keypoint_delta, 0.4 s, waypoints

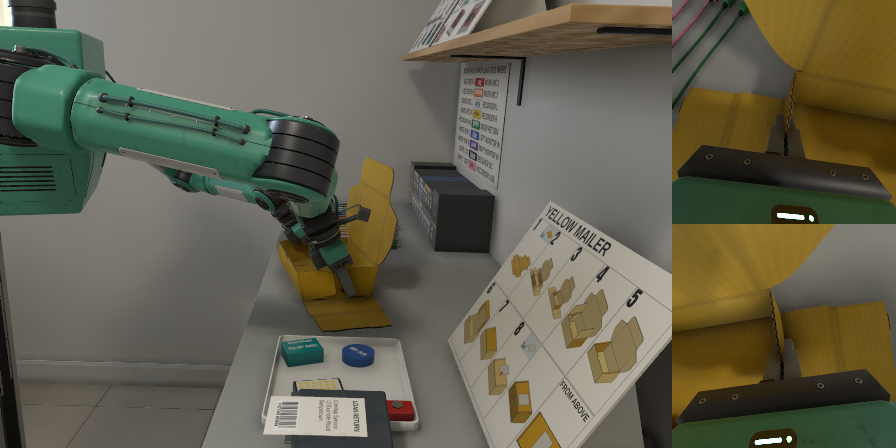R 41 434 1119, 40 91 11, 27 0 -96, 2. L -11 429 1338, 61 77 17, 27 0 -96, 2. Base. Camera 457, 1 25 97, 100 -3 0

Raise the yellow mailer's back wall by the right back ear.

R504507500492502508498502489 L501506498501498505503498497 B500500500
